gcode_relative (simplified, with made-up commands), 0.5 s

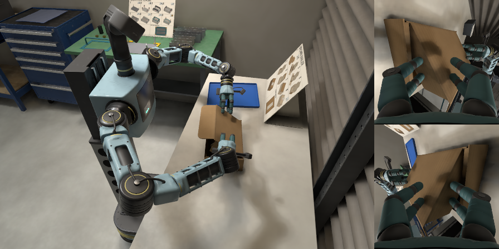R 454 -103 937, -2 82 -57, -8 -57 -82, 49, tips 18 -33 131, 19 33 131, -19 34 131, -19 -34 131. L 449 110 936, 2 -82 -57, 11 -57 82, 50, tips 19 33 131, 19 -33 131, -19 -34 131, -19 35 131. Base. Camera 437 -798 1687, -14 73 -67, 99 14 -6

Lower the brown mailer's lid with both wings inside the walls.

T1 G91 G1 X5.9 Y-24.0 Z36.9 A-1.2 B1.2 C-2.0 S49.8
T1 M100 (ring) 0.0 -1.3 -0.5
T2 G91 G1 X14.4 Y5.5 Z-8.5 A-2.9 B-3.1 C-1.8 S50.1
T2 M100 (ring) 0.0 -1.3 -0.1
